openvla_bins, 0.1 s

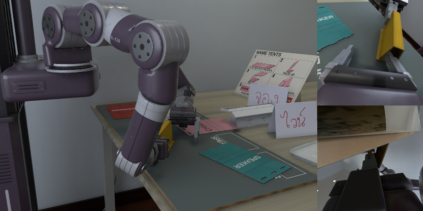R 6 111 864, 30 -6 95, -95 0 30, 2. L 77 109 986, -14 72 -68, -99 -3 17, 94. Base. Camera 400, 0 -96 -27

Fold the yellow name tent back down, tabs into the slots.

128 128 128 129 128 132 0 128 128 128 128 128 128 255 128 128 128
